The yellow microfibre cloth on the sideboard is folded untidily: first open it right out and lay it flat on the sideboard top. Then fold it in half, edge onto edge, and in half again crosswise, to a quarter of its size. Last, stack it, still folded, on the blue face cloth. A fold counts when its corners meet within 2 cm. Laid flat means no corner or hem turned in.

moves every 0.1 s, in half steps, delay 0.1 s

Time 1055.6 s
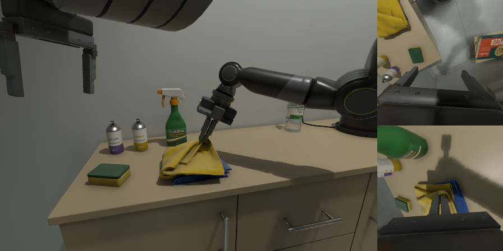C517 R509556390457590500590543497004e594517351 L443509332485599496462491408110e494481280

hold
hold
hold
R505502504501498506500
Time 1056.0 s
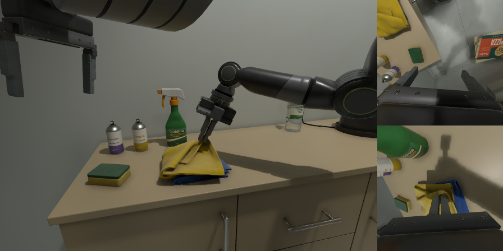C517 R508556390458591500591542498004e593517351 L443509332485599496462491408110e494481280

R507506510500496510500
R509510514499496514500
R511510515499496514500
R511510513501498513500
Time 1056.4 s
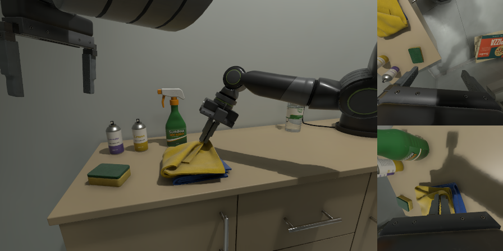C517 R510558393450586498586550501004e599517354 L443509332485599496462491408110e494481280

R509510509502500511500
R506510505500500510500
R506508502500500510500
R504506501
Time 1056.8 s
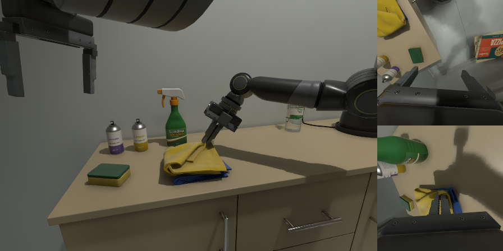C517 R511560395443582499582557501004e603517354 L443509332485599496462491408110e494481280

hold
hold
hold
R496498492
R493500490
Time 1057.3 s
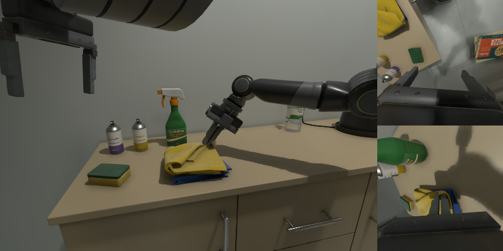C517 R511561395443582499582557501004e603517354 L443509332485599496462491408110e494481280

hold
R498500496
hold
hold
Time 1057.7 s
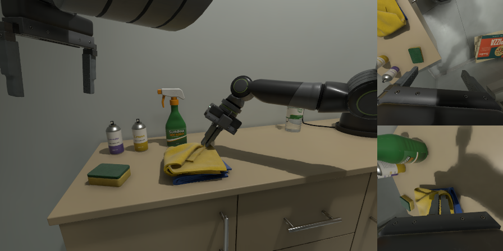C517 R510561394443582499582557501004e603518353 L443509332485599496462491408110e494481280

R501498496500500500520
hold
hold
R501498498
hold
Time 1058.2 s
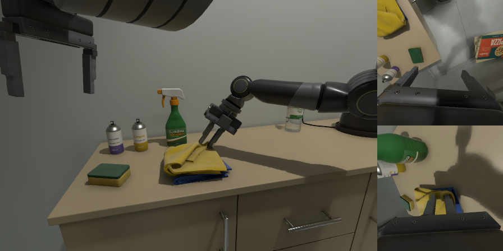C517 R510561394443582499582557501024e603518353 L443509332485599496462491408110e494481280

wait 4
R500496497
R497496498
R497496498
R498496496
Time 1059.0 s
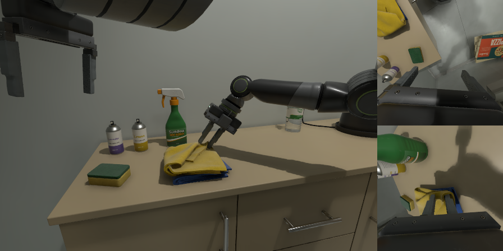C517 R510561394443582499582557501024e602518353 L443509332485599496462491408110e494481280

hold
R500496497
hold
hold
hold
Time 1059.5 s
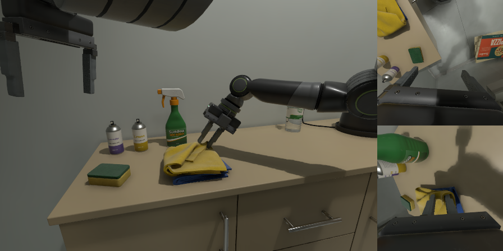C517 R510561394443582499582557501024e602518353 L443509332485599496462491408110e494481280

R510486497
R518472499
R524466498
R526462499
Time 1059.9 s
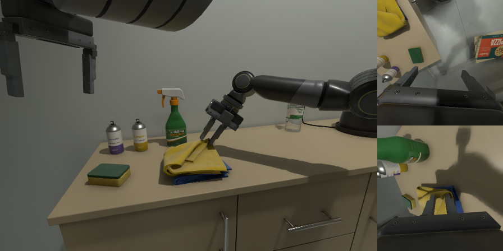C517 R513556394443582499582557501024e606517354 L443509332485599496462491408110e494481280

R524466498
R520474497
R510484497
hold
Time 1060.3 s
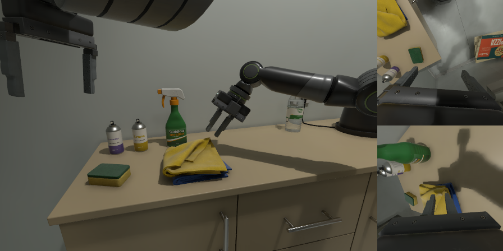C517 R517551394443582499582557501024e610517356 L443509332485599496462491408110e494481280

hold
hold
R496498492500504497503
R491496486499512494500
R484494478499520492500
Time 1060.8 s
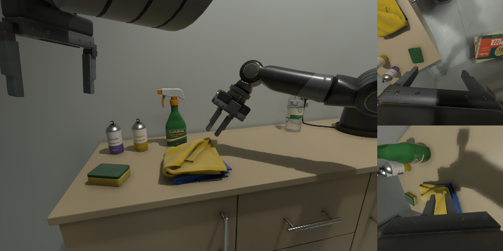C517 R516551394444583500583556498024e608518354 L443509332485599496462491408110e494481280

R481494471498526489500
R481496469498530489500
R479496467497532488500
R479496467498532486500
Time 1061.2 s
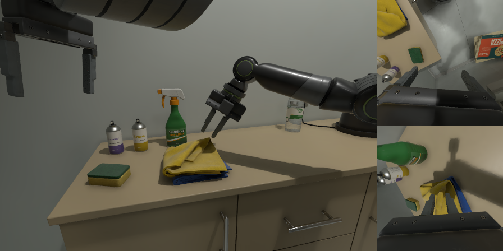C517 R512550388452587509585549480027e599520345 L443509332485599496462491408110e494481280

R481498469498530486500
R482502467497532488500
R482506467497532490500
R483510465496532492500
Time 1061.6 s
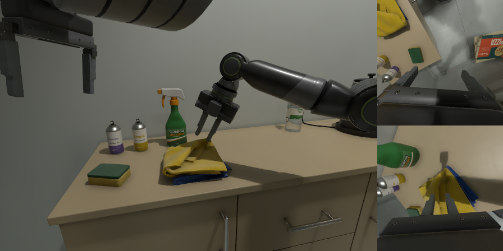C517 R508550381463592517581540458027e588520334 L443509332485599496462491408110e494481280

R483514465494532491500
R485516467494532491500
R485516467495532494500
R486516468495530494500
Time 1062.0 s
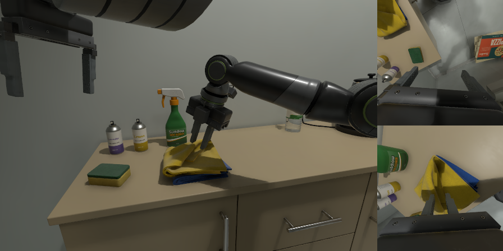C517 R504554374474594521571533438027e579519326 L443509332485599496462491408110e494481280

R490516470495528494500
R492512477496522495500
R495506484500514497500
R499502492
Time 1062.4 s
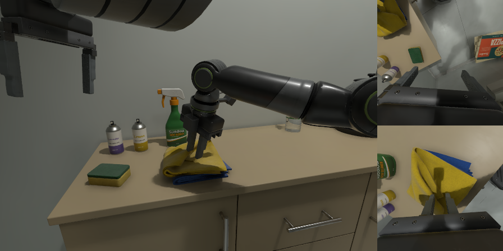C517 R501557369482596522559528424027e575517322 L443509332485599496462491408110e494481280

R501500496500502500500
hold
hold
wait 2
R502498501
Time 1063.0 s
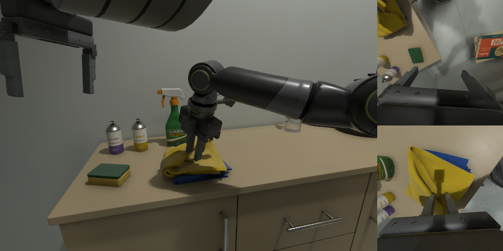C517 R501558368483596522557528423027e575517322 L443509332485599496462491408110e494481280

R503498502
hold
hold
hold
R501498498497506500500
